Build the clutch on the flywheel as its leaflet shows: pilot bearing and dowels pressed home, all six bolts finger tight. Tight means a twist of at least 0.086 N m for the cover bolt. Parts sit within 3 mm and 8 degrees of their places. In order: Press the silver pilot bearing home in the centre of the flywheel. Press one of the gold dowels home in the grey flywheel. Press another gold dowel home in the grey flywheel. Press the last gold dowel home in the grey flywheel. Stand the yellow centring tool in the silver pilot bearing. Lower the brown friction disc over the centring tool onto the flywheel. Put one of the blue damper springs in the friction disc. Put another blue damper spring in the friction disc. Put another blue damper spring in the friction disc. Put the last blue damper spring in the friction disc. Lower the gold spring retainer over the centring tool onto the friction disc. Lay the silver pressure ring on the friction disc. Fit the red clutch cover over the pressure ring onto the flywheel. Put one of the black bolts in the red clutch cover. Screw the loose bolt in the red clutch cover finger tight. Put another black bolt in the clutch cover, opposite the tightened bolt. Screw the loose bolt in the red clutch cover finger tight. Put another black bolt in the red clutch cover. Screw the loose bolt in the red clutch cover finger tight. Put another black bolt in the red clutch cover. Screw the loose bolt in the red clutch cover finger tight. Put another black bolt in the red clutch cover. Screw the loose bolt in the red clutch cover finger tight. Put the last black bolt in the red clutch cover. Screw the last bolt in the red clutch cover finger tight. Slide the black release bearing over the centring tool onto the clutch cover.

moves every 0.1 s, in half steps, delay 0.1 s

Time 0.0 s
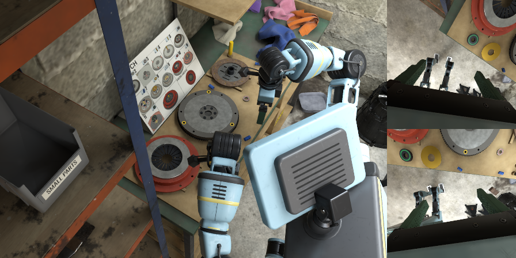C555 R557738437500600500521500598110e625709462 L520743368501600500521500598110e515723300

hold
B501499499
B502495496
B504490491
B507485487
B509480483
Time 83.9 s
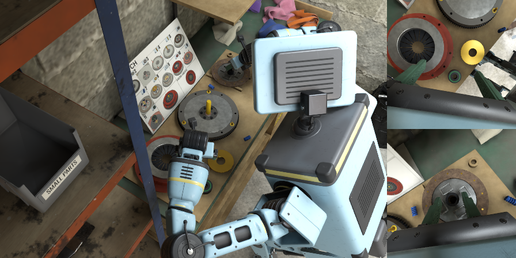C555 R542792543465582545579500561046e635743538 L502769408504594533600500490110e492732315

R502508498
R502516498500500500495
R502522498
R501524496500500500492
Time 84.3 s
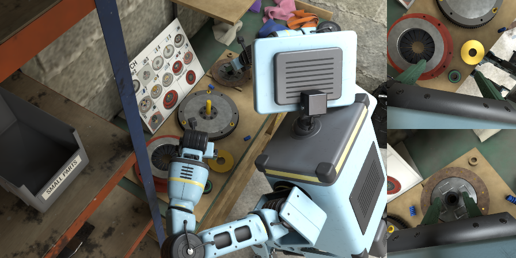C555 R542795542466582545579500561043e635744538 L502769408504594533600500490110e492732315

R501522496e498502500
R499518496e498500500
R500510498e500498500
hold
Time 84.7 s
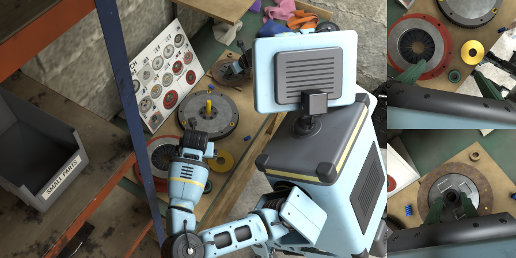C555 R542799542465582545579500561041e635745538 L502769409504594533600500490110e492732315

hold
R500498502500500500460
hold
R500500500
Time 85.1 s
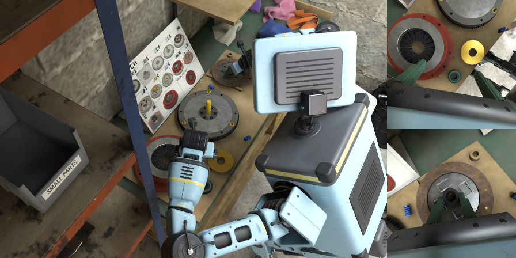C555 R542799542466582545579500561031e635745538 L502769408504594533600500490110e492732315

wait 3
R498490498
R498480498
R499468496
R504466491
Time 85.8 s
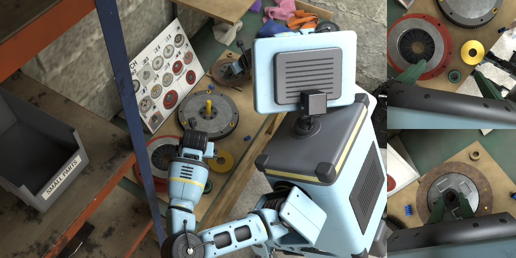C555 R542798542466583545579500561031e635744538 L502769409504594533600500490110e492732315

R508460480
R508456472
R509454457
R509454447
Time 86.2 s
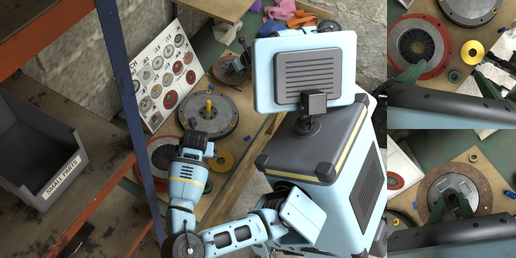C555 R543791538466583545579500561031e635742537 L502769409504594533600500490110e492732315

R504452442
R496454442
R486452442e461464490
R478452443e454460487
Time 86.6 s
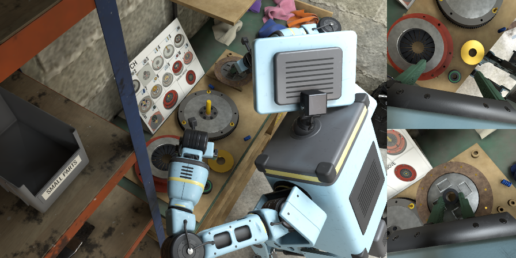C555 R544782526466583545579500561031e631737536 L502769409504594533600500490110e492732315

R478454443e452462486
R478458443e454466483
R476466444e449470480
R470474443e442472477
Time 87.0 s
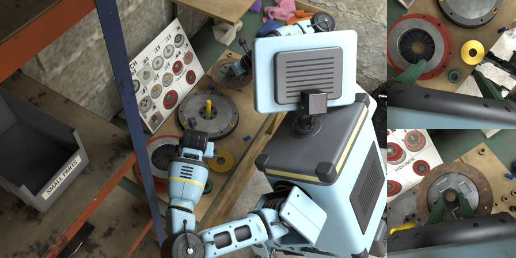C555 R539773514466583545580500561031e621729534 L502769409504594533600500490110e492732315

R463482440e437474474
R458492437e433480471
R459496439e432482467
R459496441e436484467
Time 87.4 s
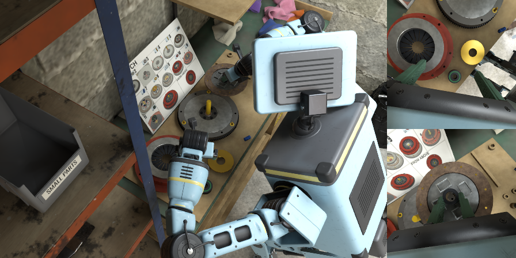C555 R531770502466583545580500561031e608725528 L502769409504594533600499490110e492732315

R459496443e439486464
R459496443e443488461
R462496447e447490462
R468498454e456494466
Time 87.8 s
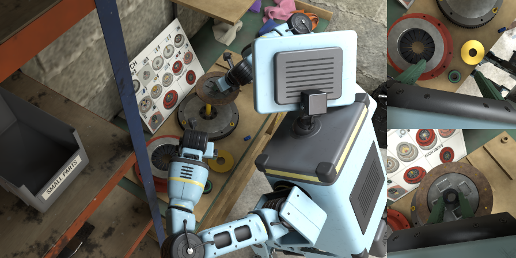C555 R522770490466583545580500561031e594722521 L502769409504594533600500490110e492732315

R476498462e465494471
R483502467e470496476
R486500474e477498480
R490502480e483500485
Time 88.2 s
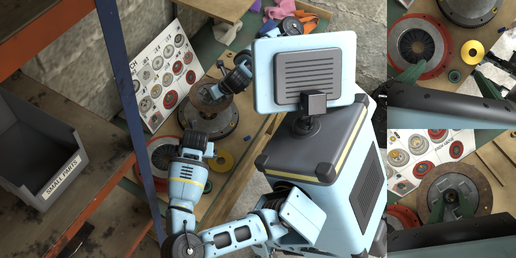C555 R516770481466583545580500561031e586721515 L502769409504594533600500490110e492732315

R496500489e490500492
Re497496496
hold
hold
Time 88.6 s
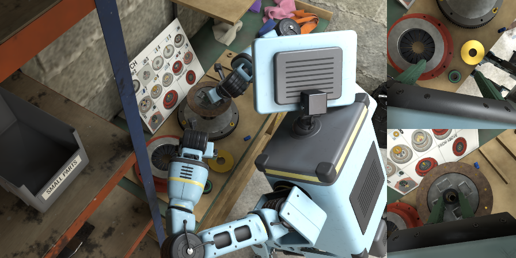C555 R515771478466583545579500561031e583721513 L502769409504594533600500490110e492732315

R500498498
R500500498
R500504498
R502506500
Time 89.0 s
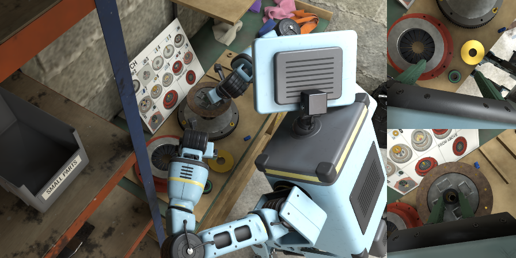C555 R514772478466583545579500561031e583721513 L502769409504594533600500490110e492732315

R502504498
R500502498
R500502498
R500504500
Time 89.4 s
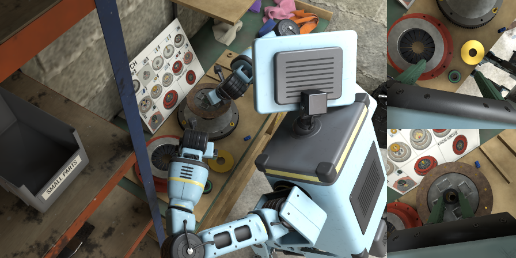C555 R514774478466583545579500561031e583722513 L502769409504594533600500490110e492732315

R500502500
R502500500
R502500498
R502500498
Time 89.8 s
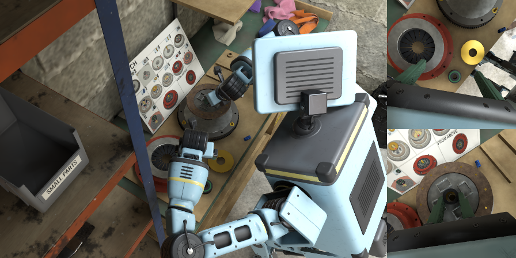C555 R514775478466583545579500561031e583723513 L502769409504594533600500490110e492732315

hold
R500496500
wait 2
R502500498
R502504498
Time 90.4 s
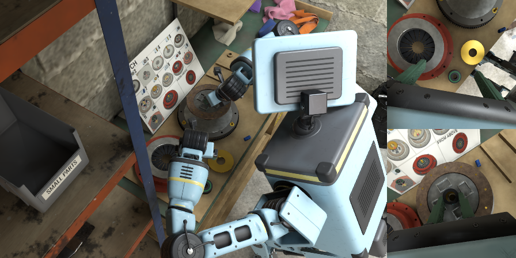C555 R514776478466583545579500561031e582723513 L502769409504594533600500490110e492732315

R502508498
R502510498
R502514498
R502516500
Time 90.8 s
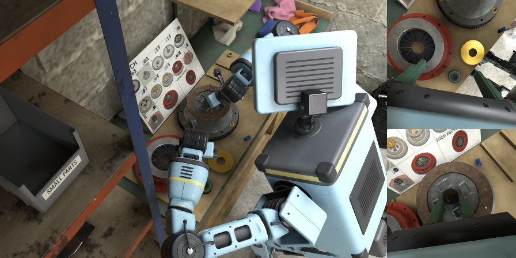C555 R514778478466582545579500561031e582724513 L502769409504594533600500490110e492732315

R500520500
R500524498
R502526498
R502526498
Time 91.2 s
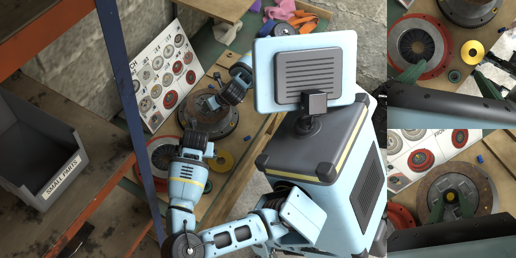C555 R514783478466582545579500561031e581727513 L502769409504594533600500490110e492732315

R500524500
R500520500
R502516500
R502510498
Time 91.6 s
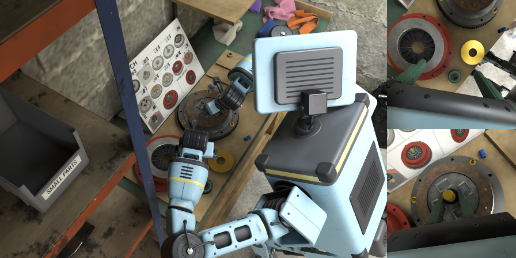C555 R514789478466583545579500561031e580730514 L502769409504594533600500490110e492732315

R502508498
R500504498
R500504500
R502504500
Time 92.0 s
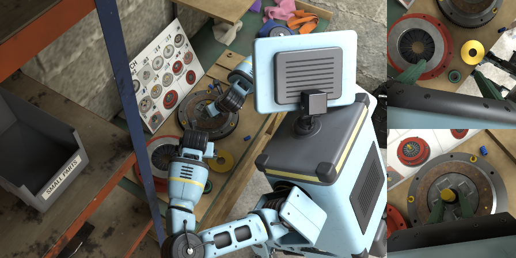C555 R514792478466583545579500561031e579732514 L502769409504594533600500490110e492732315

R502504498
R500502498
R500500498
hold
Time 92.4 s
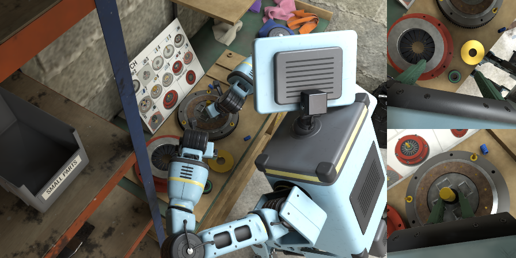C555 R514794478466582545579500561031e579733514 L502769409504594533600500490110e492732315

hold
R502498500
R502496500
hold
R500500500500500500514
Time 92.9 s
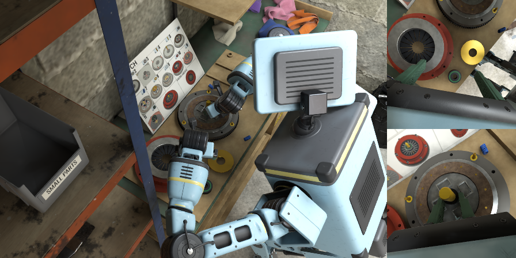C555 R514794478466582545579500561031e579733514 L502769409504594533600500490110e492732315

R500500500500500500513
hold
hold
hold
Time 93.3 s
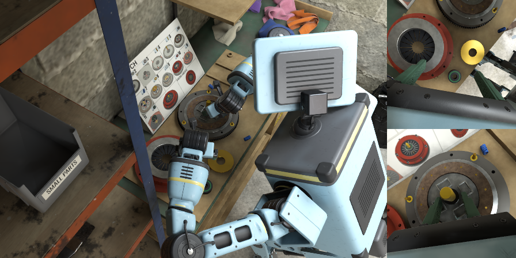C555 R514793478466582545579500561044e579733514 L502769409504594533600500490110e492732315

hold
R502488498e504486497
R503474495
R505458495
R507446494500504500500
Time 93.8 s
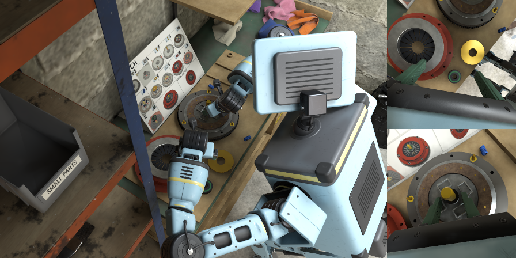C555 R515790477466582545579500561044e580729513 L502769408504594533600500490110e492733315

R510438500498512498500
R514436507495520495500
R512446518495526495500
R507462525495532497503
